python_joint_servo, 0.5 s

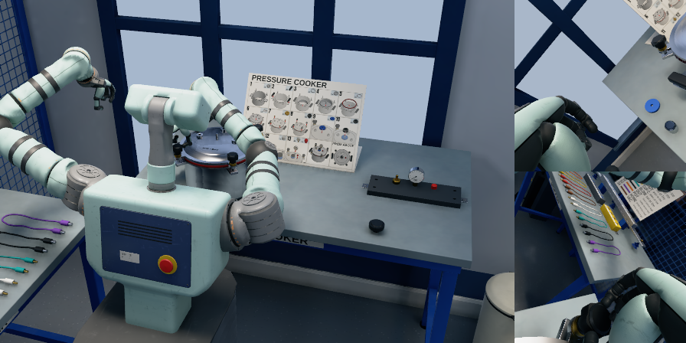R joints 100 8 -39 59 136 -116 -13, 467 149 1030, 0 0 -100, -55 83 0, 19, tips 13 17 90, 14 60 91, 6 37 61. L joints 92 106 -48 109 127 -96 59, 475 381 1141, 0 0 -100, -100 2 0, 28, tips 13 -11 91, 13 -67 92, 6 -37 62. Torso joints 180. Base. Camera -988 -570 1924, 81 26 -52, 30 -96 -1
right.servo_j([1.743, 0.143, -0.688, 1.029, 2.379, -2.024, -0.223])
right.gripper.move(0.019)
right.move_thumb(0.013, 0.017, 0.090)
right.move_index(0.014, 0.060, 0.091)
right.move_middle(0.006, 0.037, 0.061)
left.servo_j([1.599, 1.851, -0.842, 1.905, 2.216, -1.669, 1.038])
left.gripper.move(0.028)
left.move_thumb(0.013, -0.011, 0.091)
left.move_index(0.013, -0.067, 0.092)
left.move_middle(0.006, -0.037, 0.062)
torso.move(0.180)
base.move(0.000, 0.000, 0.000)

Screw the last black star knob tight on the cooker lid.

right.servo_j([1.732, 0.367, -0.903, 1.600, 1.723, -1.638, 0.983])
right.gripper.move(0.004)
right.move_thumb(0.014, 0.025, 0.088)
right.move_index(0.015, 0.052, 0.089)
right.move_middle(0.006, 0.037, 0.056)
left.servo_j([1.597, 1.854, -0.842, 1.903, 2.217, -1.667, 1.033])
left.move_thumb(0.014, -0.011, 0.091)
